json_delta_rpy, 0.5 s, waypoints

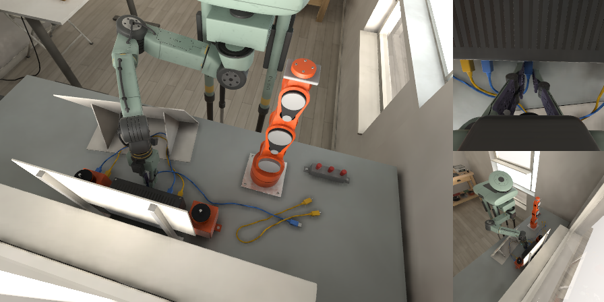R 658 -181 60, 20 1 -98, 0 -100 0, 15. Base. Camera 934 152 860, -50 -11 -86, -27 96 3

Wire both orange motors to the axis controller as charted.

{"arm": {"position": {"x": -0.3, "y": -0.9, "z": -0.9}, "rotation": {"roll": -0.3, "pitch": -1.5, "yaw": -0.2}, "grip": 0.00}, "base": {"forward": 0.4, "left": 0.0, "turn_left": 0.0}}
